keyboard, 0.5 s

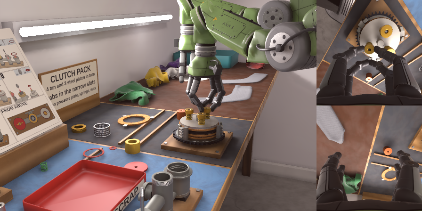R 107 250 1185, -1 100 0, -14 0 -99, 126, tips 18 -74 147, 18 74 147, -18 74 147, -18 -74 147. L 132 288 926, 0 100 0, -96 0 -28, 17, tips 18 16 146, 18 -17 146, -18 -5 142, -18 6 142. Base. Camera 391, 0 29 96, 100 1 0

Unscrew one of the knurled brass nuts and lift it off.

L> d5 w1 e14 z5 thumb 0 20 6 index 0 -25 10 middle 0 -13 5 ring 0 13 5
